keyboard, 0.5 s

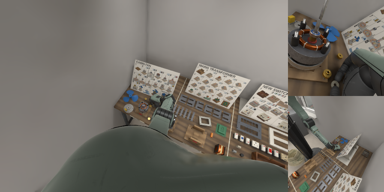R 92 1003 539, -8 100 -6, -61 0 80, 6, tips 22 37 129, 24 71 130, 8 52 89, -13 49 79. Base. Head -17 57. Camera 1001, 0 84 54, 100 0 0

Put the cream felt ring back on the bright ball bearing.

> r9 x6 thumb 0 1 0 index 1 -1 0 middle 0 0 -6 ring 0 0 -5
